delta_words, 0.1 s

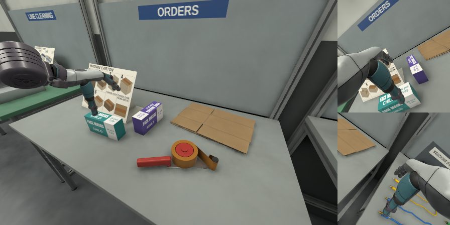R 570 297 150, 0 100 0, 41 0 91, 119, tips 21 -13 152, 30 130 154, 6 130 155. L -260 247 487, 14 94 31, -38 34 -86, 119, tips 21 14 152, 30 -130 154, 6 -130 154. Base. Head 24 33. Camera 470, 0 54 84, 100 0 0

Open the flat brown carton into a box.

R left 1 tipaway 0 L left 1 down 1 tipaway 0t500500500 B500489500
